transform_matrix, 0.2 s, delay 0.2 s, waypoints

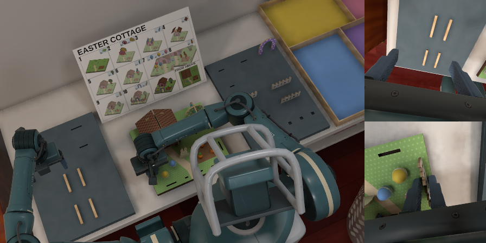R 390 126 40, 0 0 -100, 0 100 0, 15. L 451 419 216, 0 0 -100, 1 -100 0, 90. Base. Camera -272 242 1614, 45 -16 -88, -41 -91 -4
right matrix: -1.000 -0.003 -0.002 0.390 -0.003 1.000 0.000 0.126 0.002 0.000 -1.000 0.040; gripper: 0.015
left matrix: 1.000 0.006 0.003 0.451 0.006 -1.000 -0.001 0.419 0.003 0.001 -1.000 0.216; gripper: 0.090
base: 0.000 0.000 0.000

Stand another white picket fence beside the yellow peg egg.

right matrix: -1.000 -0.001 0.001 0.395 -0.001 1.000 -0.001 0.115 -0.001 -0.001 -1.000 0.099; gripper: 0.022
left matrix: 1.000 0.006 0.003 0.451 0.006 -1.000 -0.012 0.419 0.003 0.012 -1.000 0.216
